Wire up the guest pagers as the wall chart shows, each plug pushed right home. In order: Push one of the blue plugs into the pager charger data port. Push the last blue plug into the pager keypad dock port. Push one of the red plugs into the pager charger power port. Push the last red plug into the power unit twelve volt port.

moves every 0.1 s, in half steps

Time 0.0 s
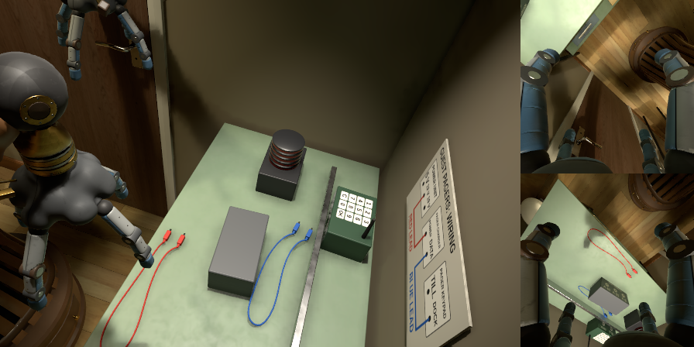C546 R444628328500600500527500596195t500390679i609500679m500609679r391500679e367597269 L421609445500600500473500404196t500610679i610500679m500390679r390500679e375581529

R497498499 L496498498t500499500i497500500m500503500r503500500
Lt500497501i493500502m500507502r507500502
Lt500480506i487500504m500513504r513500504
L497498499t500480507i487500504m500513504r513500504
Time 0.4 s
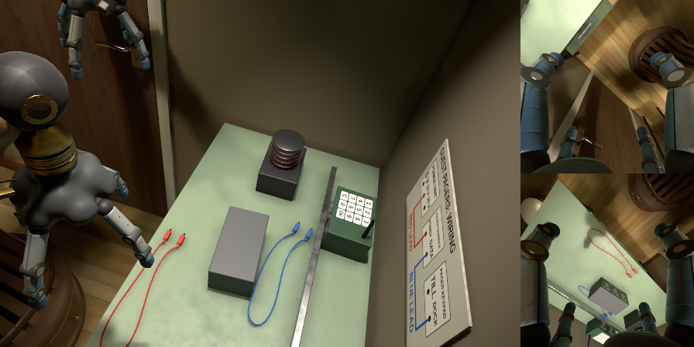C546 R444628328500600500527500596195t500390679i609500679m500609679r391500679e367596269 L421609445500600500473500404178t500597683i600500682m500400682r400500682e375581529

Lt500480505i487500503m500513503r513500503
Lt500477503i487500503m500513503r513500503
Lt500473500i487500502m500513502r513500502
Lt500473499i487500502m500513502r513500502
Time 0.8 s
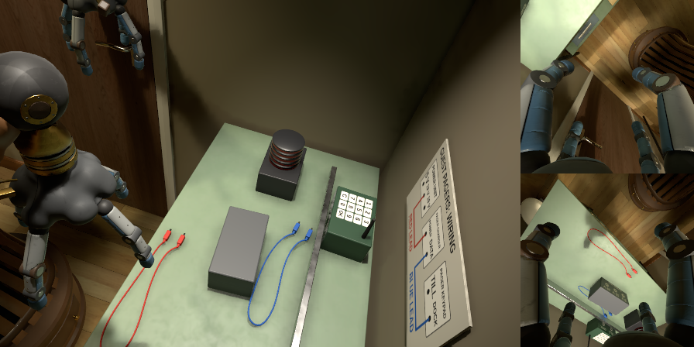C546 R444628328500600500527500596195t500390679i609500679m500609679r391500679e367596269 L421609445500600500473500404131t500566686i584500685m500416685r416500685e375581529

Lt500474496i487500501m500513501r513500501
Lt500475494i487500501m500513501r513500501
Lt500475492i487500500m500513500r513500500
Lt500476490i487500500m500513500r513500500
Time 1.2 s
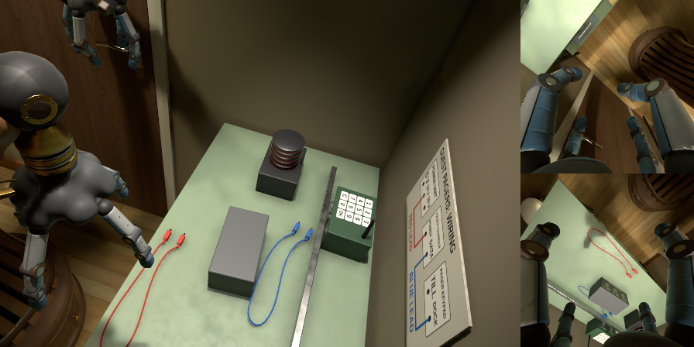C546 R444628328500600500527500596195t500390679i609500679m500609679r391500679e367596269 L421609445500600500473500404088t500537680i570500686m500430686r430500686e375581529

Lt500478490i487500499m500513499r513500499
Lt500482491i487500499m500513499r513500499
Lt500485492i487500498m500511498r513500498
L496498498t500486493i488500498m500508498r512500498
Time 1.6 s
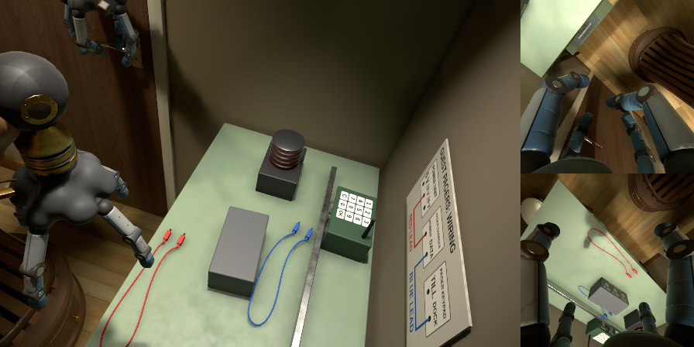C546 R444628328500600500527500596195t500390679i609500679m500609679r391500679e367596269 L421609445500600500473500404043t500509667i552500684m500447684r448500684e375581529

L493496497t500487493i490500499m500506498r510500499
Lt500488493i491500499m500505498r509500499
L496498498t500485485i491500499m500505498r509500499
Lt500485488i491500499m500504498r509500499
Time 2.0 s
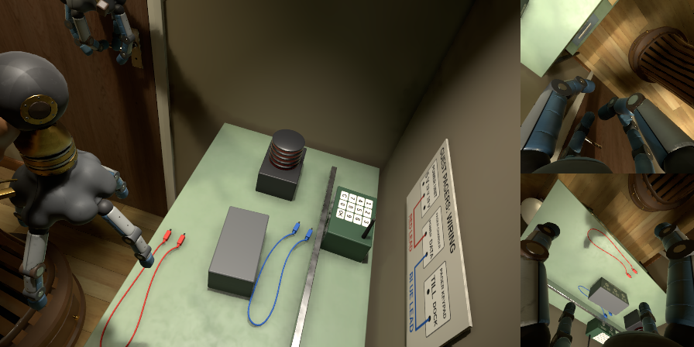C546 R444628328500600500527500596195t500390679i609500679m500609679r391500679e367596269 L421609445500600500473500404018t500490654i541500683m500453682r459500683e375581529

Lt500486487i491500499m500504498r509500499
Rt500497498i500500499m500500499r500500499 Lt500487486i491500498m500504498r509500498
Rt500515505i487500504m500487504r513500504 Lt500488485i491500498r509500498
Rt500520506 Lt500489485i491500498m500502499r509500498
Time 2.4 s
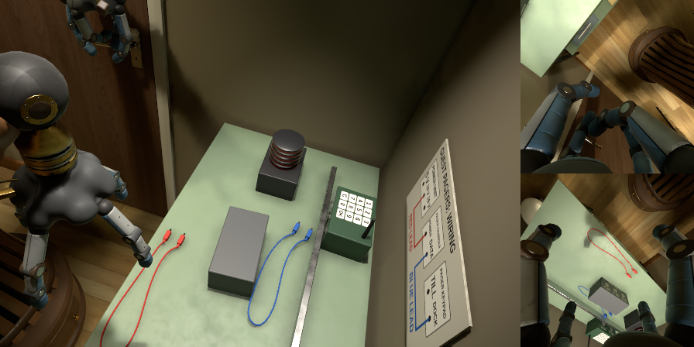C546 R444628328500600500527500596186t500398681i603500681m500603681r397500681e367596269 L421609445500600500473500404000t500473636i530500681m500457679r470500681e375581529

Rt500520506i487500504m500487504r513500504 Lt500492487i491500498r509500498
Rt500520504i487500503m500487503r513500503 Lt500495490
Rt500525502i487500503m500487503r513500503 Lt500498494
Rt500527500i487500502m500487502r513500502 Lt500499495
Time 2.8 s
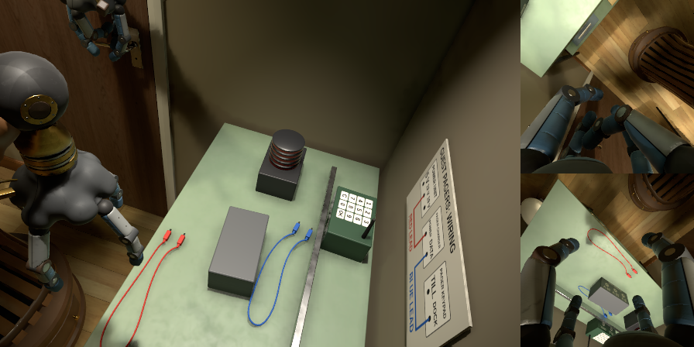C546 R444628328500600500527500596139t500428687i587500685m500587685r413500685e367596269 L421609445500600500473500404000t500466624i523500679m500458679r477500679e375581529

Rt500526498i487500502m500487502r513500502
Rt500526495i487500501m500487501r513500501
Rt500525494i487500501m500487501r513500501
Rt500524491i487500500m500487500r513500500 Lt500500501
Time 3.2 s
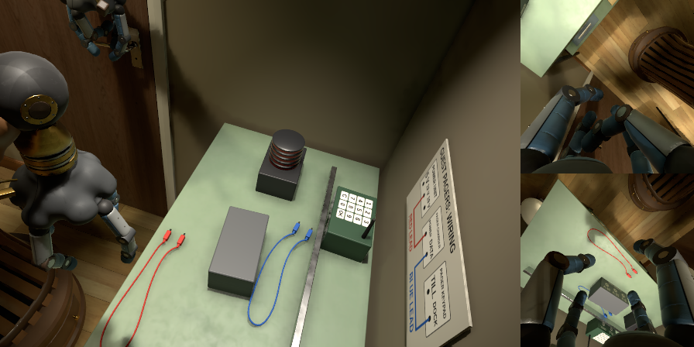C546 R444628328500600500527500596089t500462681i571500686m500571686r429500686e367596269 L421609445500600500473500404000t500466621i522500679m500458679r478500679e375581529

Rt500523490i487500500m500487500r513500500
Rt500520490i487500499m500487499r513500499
Rt500516492i487500499m500489499r513500499
Rt500514493i487500498m500492498r513500498
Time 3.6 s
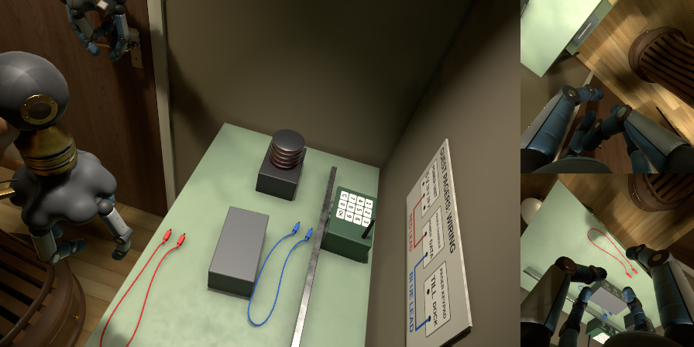C546 R444628328500600500527500596053t500485670i557500686m500558686r443500686e367596269 L421609445500600500473500404000t500466622i522500679m500458679r478500679e375581529

R495498496t500513494i487500498m500494499r513500498
R493498497t500512494i488500498m500495499r512500498
Rt500512492i489500498m500495498r511500498
R496498498t500515484i490500498r510500498
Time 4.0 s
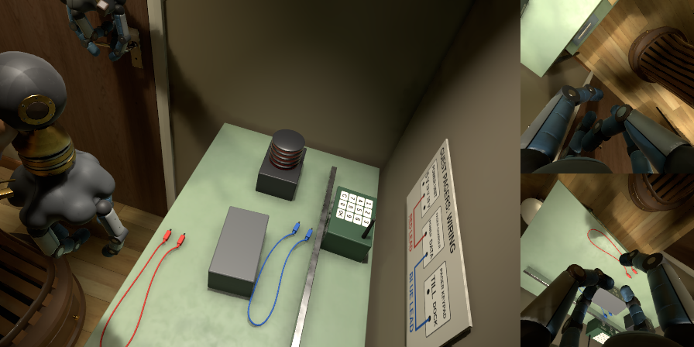C546 R444628328500600500527500596026t500504659i541500683m500549683r459500683e367597269 L421609445500600500473500404000t500466622i522500679m500458679r478500679e375581529

Rt500515487i491500498m500497498r509500498
Rt500514487i491500498m500497498r509500498
Rt500513486i491500498m500497498r509500498 L495502491495496499500
Rt500512485i492500498m500496498r508500498 L494508483487488498500
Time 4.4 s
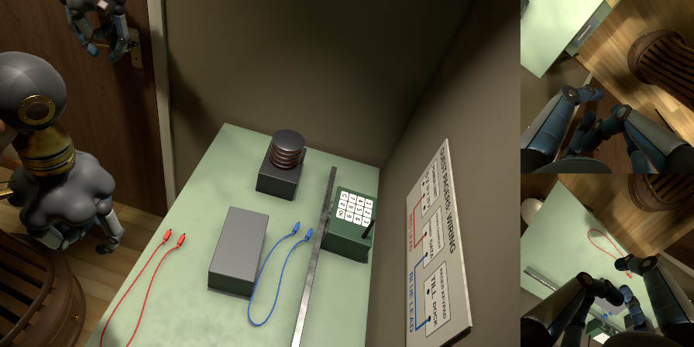C546 R444628328500600500527500596002t500523640i530500681m500545681r470500681e367597269 L420610444500600497475497403000t500466622i522500679m500458679r478500679e375582529

Rt500511485i492500498m500496498r508500498 L493512476478478502500
Rt500508487i494500498r506500498 L492514472467468504500
Rt500505491i496500499r504500499 L493516474461464505500
Rt500502494 L491516477458464507500
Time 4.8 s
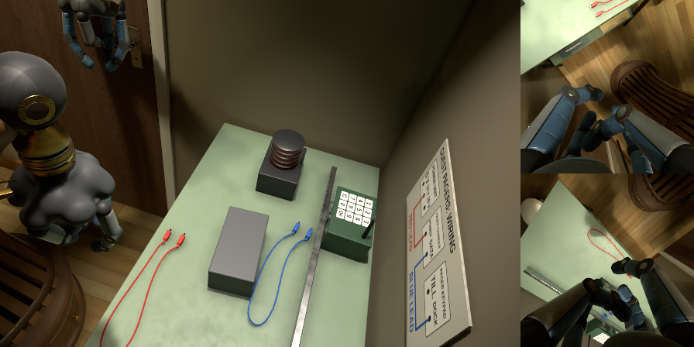C546 R444628328500600500527500596000t500533625i523500679m500542679r477500679e367597269 L420613438500597475496475403000t500466622i522500679m500458679r478500679e363596527

Rt500501495 L492516479457464510500e416568488
L493516481457464514500e415554491
Rt500500499 L494520483458464519500e417566471
Rt500500501 L494526483457466521500
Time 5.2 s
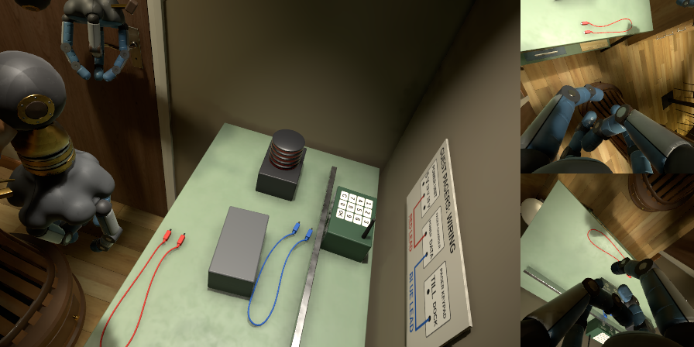C546 R444628328500600500527500596000t500534621i523500679m500542679r477500679e367597269 L419618433502581442530444423000t500466622i522500679m500458679r478500679e344611522

L494534483457470521500
L492544484458472523500
L492552484458474528500
L494560483458476530500
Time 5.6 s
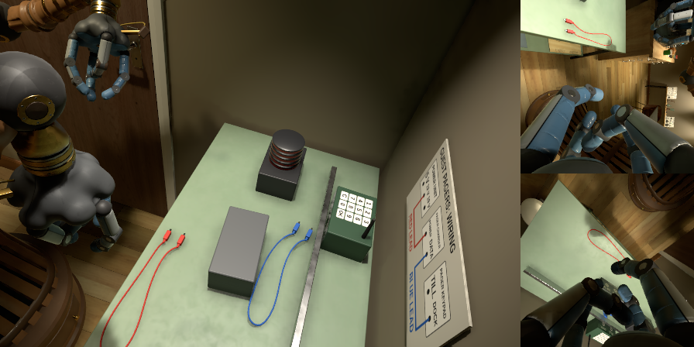C546 R444628328500600500527500596000t500534622i523500679m500542679r477500679e367597269 L418628428503558418556431454000t500466622i522500679m500458679r478500679e325630505

L495568480459480532500
L494576478459482532500
L493582476460486534500
L492588475462490534500
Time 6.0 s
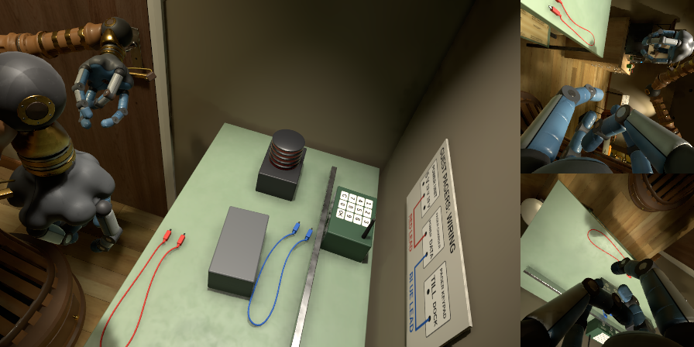C546 R444628328500600500527500596000t500534622i523500679m500542679r477500679e367597269 L417644423504528404577439485000t500466622i522500679m500458679r478500679e312641486

L492588475468494529500
L494578478476496522500
L496562481484498517500
L495548484492498510500
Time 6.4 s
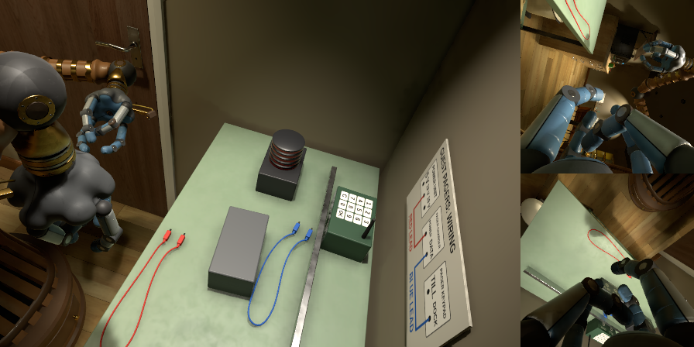C546 R444628328500600500527500596000t500534622i523500679m500542679r477500679e367597269 L417660418504510401587450498000t500466622i522500679m500458679r478500679e310644478

L495530489496500505500
hold
L497500499503500501500
hold
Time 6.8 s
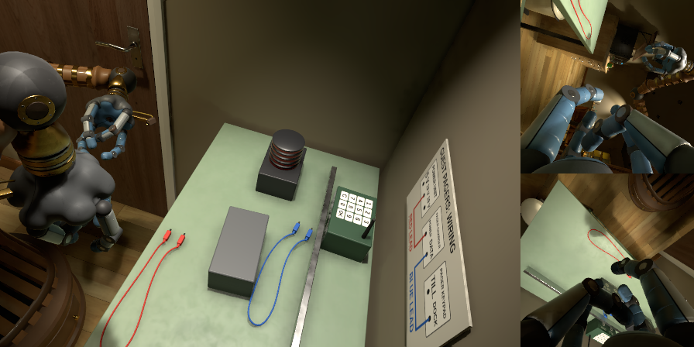C546 R444628328500600500527500596000t500534622i523500679m500542679r477500679e367597269 L416663417504509401587452499000t500466622i522500679m500458679r478500679e310644477

hold
hold
B500500501
B504497507
B509493517
